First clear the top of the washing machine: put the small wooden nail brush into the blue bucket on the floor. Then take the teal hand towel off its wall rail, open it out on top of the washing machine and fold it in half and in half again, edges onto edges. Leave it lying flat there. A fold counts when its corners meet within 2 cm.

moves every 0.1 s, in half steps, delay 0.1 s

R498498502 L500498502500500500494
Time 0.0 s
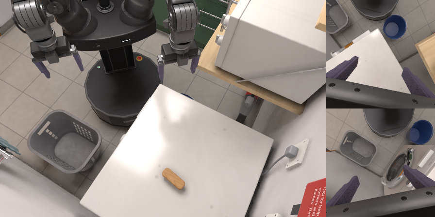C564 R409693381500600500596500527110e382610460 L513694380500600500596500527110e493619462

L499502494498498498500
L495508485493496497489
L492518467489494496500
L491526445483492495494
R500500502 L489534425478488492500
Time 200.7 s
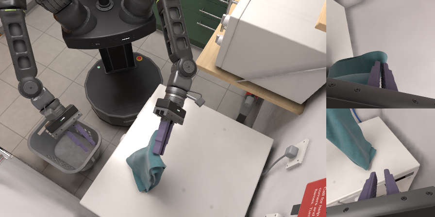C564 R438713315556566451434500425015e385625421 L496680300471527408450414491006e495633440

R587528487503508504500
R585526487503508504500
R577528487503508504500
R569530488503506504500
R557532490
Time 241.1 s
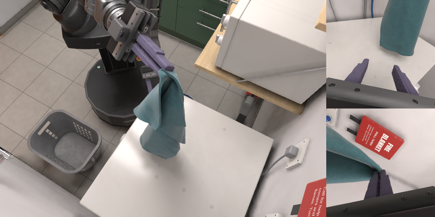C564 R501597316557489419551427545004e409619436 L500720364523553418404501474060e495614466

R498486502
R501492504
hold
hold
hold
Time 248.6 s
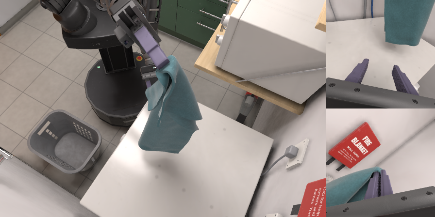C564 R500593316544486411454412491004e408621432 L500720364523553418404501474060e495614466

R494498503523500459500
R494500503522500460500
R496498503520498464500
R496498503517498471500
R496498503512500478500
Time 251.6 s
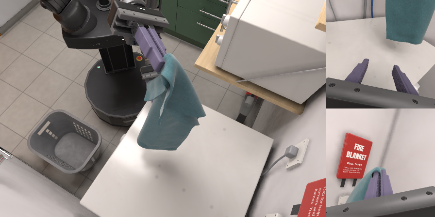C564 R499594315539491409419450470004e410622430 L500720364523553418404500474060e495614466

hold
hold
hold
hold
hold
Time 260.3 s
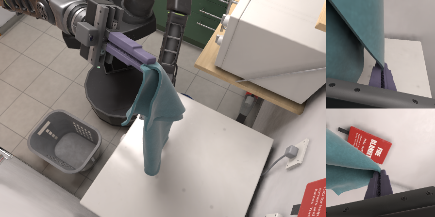C564 R494590314575488434531418549004e387634412 L488724316482547414409526533003e514642442

hold
hold
hold
hold
hold
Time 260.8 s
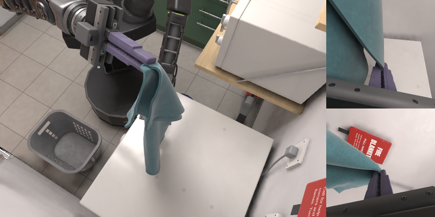C564 R494590314575488434531418549004e387634412 L488724316482547414409526533003e514642442

hold
hold
hold
hold
hold
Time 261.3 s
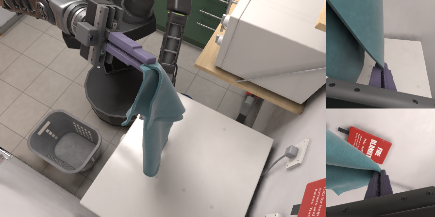C564 R494590314575488434531418549004e387634412 L488724316482547414409526533003e514642442

hold
hold
R499500504500506500500 L505492503500498500500
R494500503502514500500 L511484506498496498500
R487500506506520499500 L520474509497496496500
R478502504510526498500 L528468511497494496500
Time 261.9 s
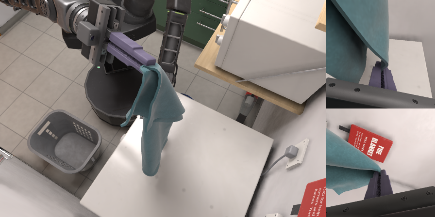C564 R493590313571489431533418547004e388630415 L489723316483547413409526532003e513640443

R467506500513534494500 L537458514497492496500
R455508498514542489500 L549444514495490495500
R443510498515544483500 L558432516494488491500
R437516497517542479500 L562426520494486491500
R432522495516540475500 L562420520492484491500
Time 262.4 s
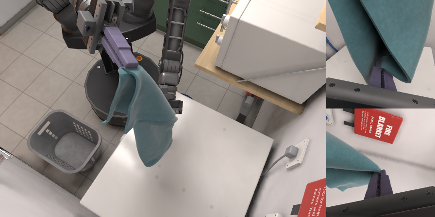C564 R483593313545493411538411525004e391620428 L501709320493544410408532523003e512631450

R430528496514538473500 L566414519490484491500e476458539
R432534495513532471500 L562408518490484491500
R438538496513528471500 L557402515488484492500
R442542496513526471500 L553400511488484490500
R444544495513522471500 L550396510488486490500
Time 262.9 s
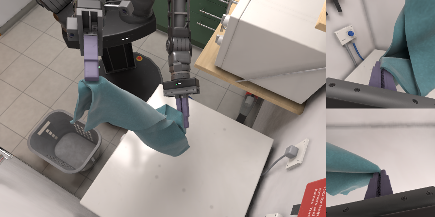C564 R465601311513498401518402504004e391618430 L519685324509536407409540507003e507620462

R446548495511520472500 L546394510486486490500
R447548497511520472500 L544392511484486491500
R451558498511516472500 L538390508485484493500
R455568498513512467500 L527388505483484493500e464484512
R457578497512510465500 L517386503481486493500e461488509
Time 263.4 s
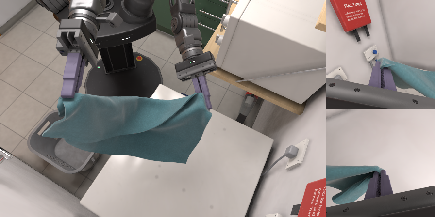C564 R451615309495508400490401492004e388617430 L532656327524522405413548489003e501614470

R461588499512506463500 L508384499479486494500
R470596501512504461500 L500384498479486496500
R474598502512502461500 L494388499479486496500
R485602507514500461500 L481398497479488497500
R497604509513498459500 L467406496480488499500
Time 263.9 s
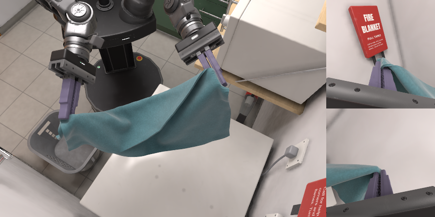C564 R441640309495521402456412483004e381617431 L534624326536503407418548469003e491611472

R513604514513496459500 L453418496482488499500e440502482
R525604518516494461500 L440428496482490501500e436504481
R534604521518494460500 L434436493482490503500
R540604522518494460500 L432442493484490503500
R547600524518494460500 L430450494486492502500
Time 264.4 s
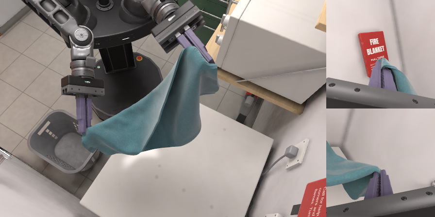C564 R446670312510534406427438470004e378619428 L520603324545488412421540454003e476612468

R555594527518496462500 L430458494487492504500
R562590530519496466500 L430468494485492505500
R568584531521496466500 L430478494487492504500
R566574529519498468500 L434482495489492506500
R557564527516498475500 L442484496489494506500
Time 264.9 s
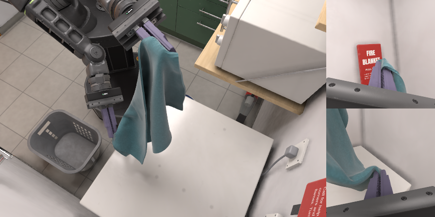C564 R462697319527544414413473459004e381627418 L500592321552479418424531443003e465616462

R542548521511498482500 L459488499490496504500
R529530513508498486540 L472492501494496501500
R515514507505498491540 L486496502
R505504505502500498540 L496498503
R501500504500500500540
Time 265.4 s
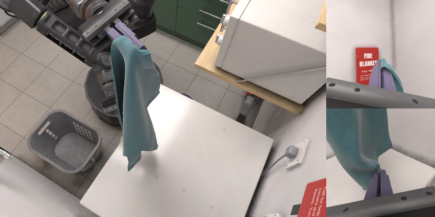C564 R472709323535547419410492456004e383633412 L489590320556475421425525439003e459620457

R500498502500500500539
L501498504500500502500
hold
hold
hold
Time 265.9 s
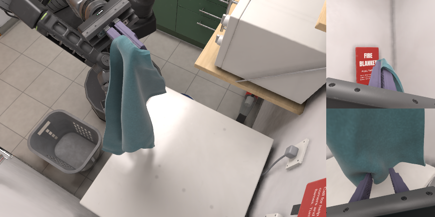C564 R472709324535547419410492457047e384633412 L489590320556476421425525439003e460620457

R497496509
R493496519502500500500
R483496533506500499500
R476498549508500499500
R468496562510500498500
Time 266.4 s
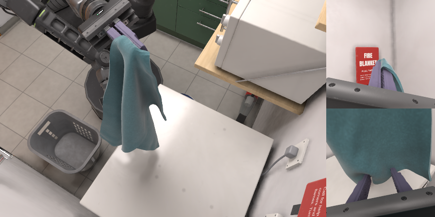C564 R470709327535549420410493456050e381631414 L489590320556476421425525439003e460620457

R464496571512502500500
R465496569512502500500
R470496562510500498500
R476498547508500499500 L502498502
R485498531506500501500
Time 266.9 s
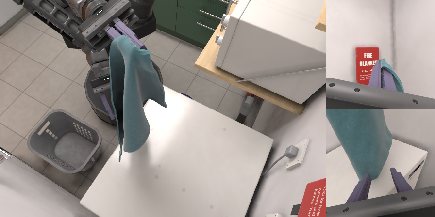C564 R461708345535556425410499457050e374622426 L489590320557476421425525439003e460620457

R493498517
hold
R501500504
hold
hold
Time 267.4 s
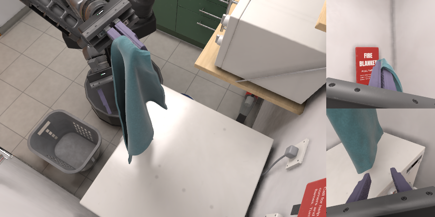C564 R459708349535558426410500457050e372619429 L489590320556476421425525439003e460621457

hold
hold
R500498500 L503496506
hold
hold
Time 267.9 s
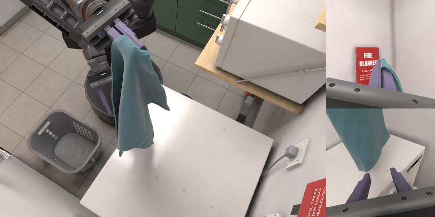C564 R459708349535558426410500457050e372620429 L490590320556476421425525439003e460620457

hold
hold
hold
hold
hold
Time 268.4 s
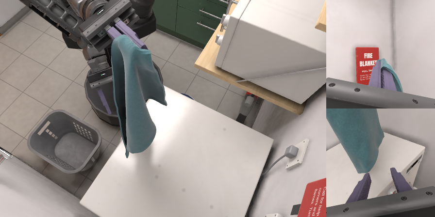C564 R459708349535558426410500457050e372620429 L490590320556476421425525439003e460620457

hold
hold
hold
hold
hold
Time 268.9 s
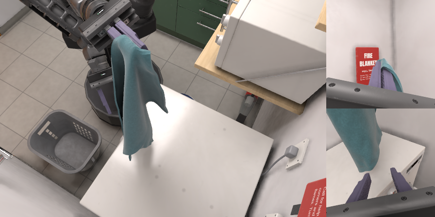C564 R459708349535558426410500457050e372620429 L490590320556476421425525439003e460620457

hold
hold
hold
hold
hold
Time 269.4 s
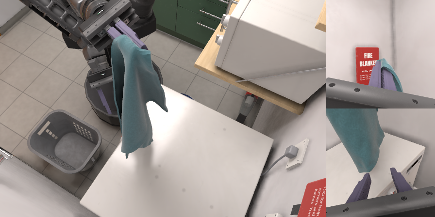C564 R459708349535558426410500457050e372620429 L490590320556476421425525439003e460620457

hold
hold
hold
hold
hold
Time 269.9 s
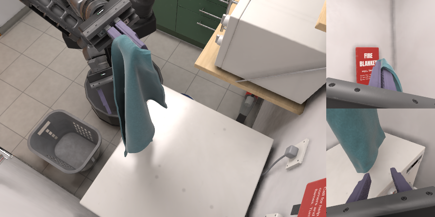C564 R459708349535558426410500457050e372620429 L490590320556476421425525439003e460620457

hold
hold
hold
hold
hold
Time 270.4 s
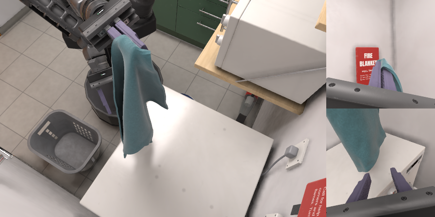C564 R459708349535558426410500457050e372620429 L490590320556476421425525439003e460620457

hold
hold
hold
hold
hold
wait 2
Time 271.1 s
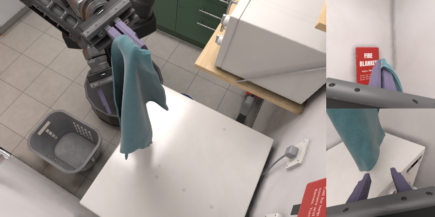C564 R459708349535558426410500457050e372620429 L490590320556476421425525439003e460620457

hold
hold
hold
hold
hold
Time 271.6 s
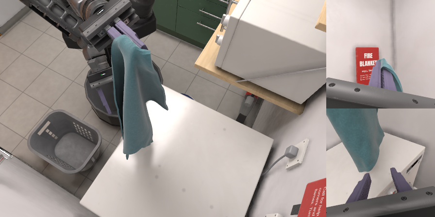C564 R459708349535558426410500457050e372620429 L490590320556476421425525439003e460620457

hold
hold
hold
hold
hold
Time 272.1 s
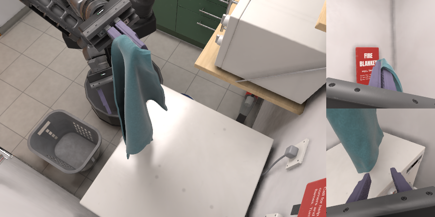C564 R459708349535558426410500457050e372620429 L490590320556476421425525439003e460620457

hold
hold
hold
hold
R501498504 L501498504501500494500
R499498504498498498500 L502498502504502487500e493498505
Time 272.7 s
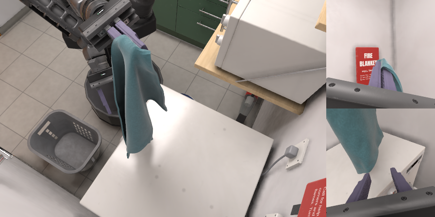C564 R459708349535558426410500457050e372620429 L490590320556476421425525439003e460620457

R495498505496496499500 L502496502507504481500
R493498507495494497500 L500496500509504472500
R491500510495494497500 L502494500514506463500
R490502510495494497500 L502496498517508457500
R488500510493492497500 L504496497517506457500
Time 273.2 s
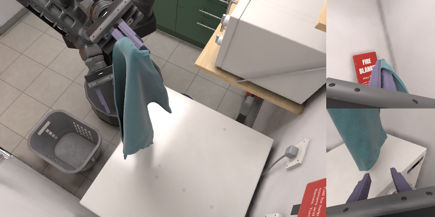C564 R457708350539555426412500453050e370619430 L490589319547471417431547444003e459618461

R488500510493492497500 L503498495517506457500
R490500510493492495500 L501498496517508455500
R490500510493492495500 L502500498517508455500
R490500510493490497500 L502500498517508457500
R489500508493490497500 L502498498515508457500
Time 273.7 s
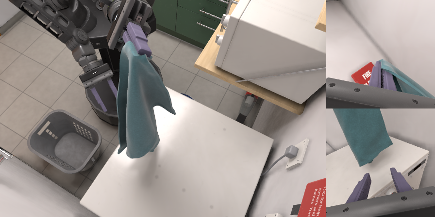C564 R454708352547549426415500447050e365620432 L490590318528468409456580459003e465615464

R491500508495490497500 L499496496510508454500
R493502505493490497500 L501496496506510452500
R494502503494490499500 L501494496502510455500
R494500503494488499500 L499492496500510453500e547504492
R494500501493486497500 L497492496498512452500e545508488
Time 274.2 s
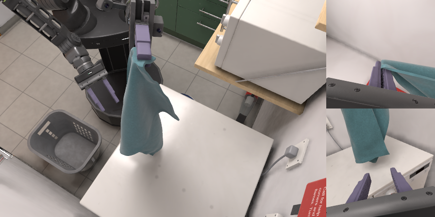C564 R451709354555544429421499439050e360621432 L490590316508469405493595468003e478613465

R494500501493486497500 L497494496496512452500e542510485
R494500499492488499500 L499494496496512454500
R494500501492488499500 L499496496496512454500
R494500501494486499500 L499498496496512452500
R494500501494486499500 L497500496496512452500
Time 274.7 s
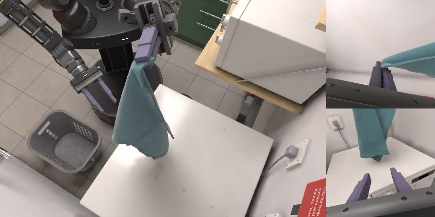C564 R449709353564538433429495430050e354625431 L490588313484468407531588465003e488616461

R494502501494488499500 L499500496497510458500
R496500503494490499500 L500500498498508466500
R498500502496494499500 L500498500498506474500
R498498502498496498500 L500498500497504484500
R498498500 L500498502499502492500
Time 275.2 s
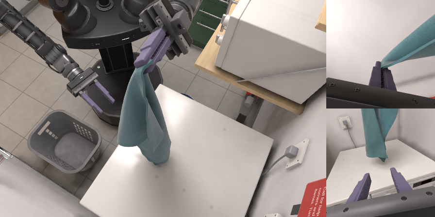C564 R448710353571535438437492423050e348629430 L490589312466475409557571459003e492620454

hold
hold
hold
hold
hold
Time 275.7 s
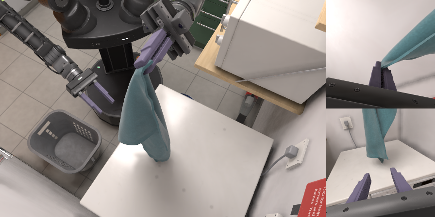C564 R448710353571534439437492423050e347630430 L490589312464476410559569458003e492621453

hold
hold
hold
hold
hold
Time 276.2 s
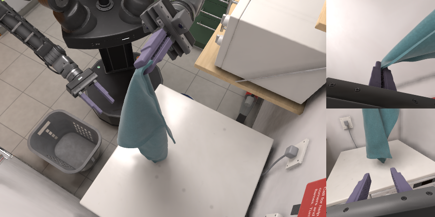C564 R448710353571534439437492423050e347630430 L490589311464476410559569458003e492621453

hold
hold
hold
hold
hold
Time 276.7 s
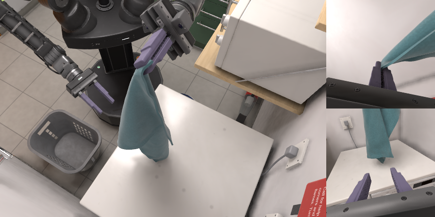C564 R448710353571534439437492423050e347630430 L490589311464476410559569458003e492621453

hold
hold
hold
hold
hold
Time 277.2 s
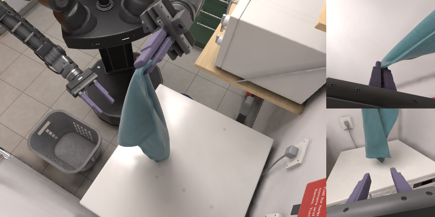C564 R448710353571534439437492423050e347630430 L490589311464476410559569458003e492621453

hold
hold
hold
hold
hold
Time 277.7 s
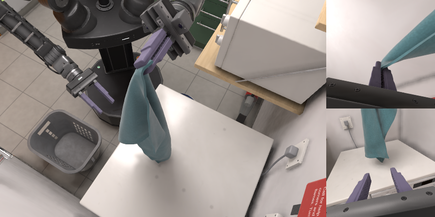C564 R448710353571534439437492423050e347630430 L490589311464476410559569458003e492621453

hold
hold
hold
hold
hold
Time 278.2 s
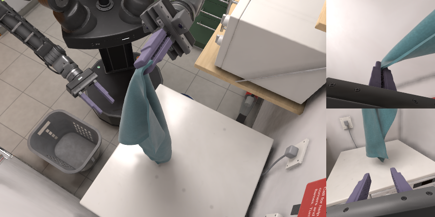C564 R448710353571534439437492423050e347630430 L490589311464476410559569458003e492621453

hold
hold
hold
hold
hold
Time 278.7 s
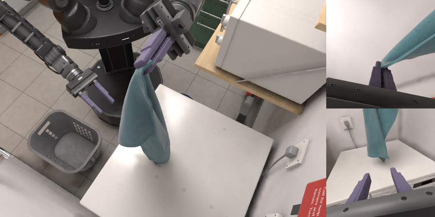C564 R448710353571534439437492423050e347630430 L490589311464476410559569458003e492621453

hold
hold
hold
hold
hold
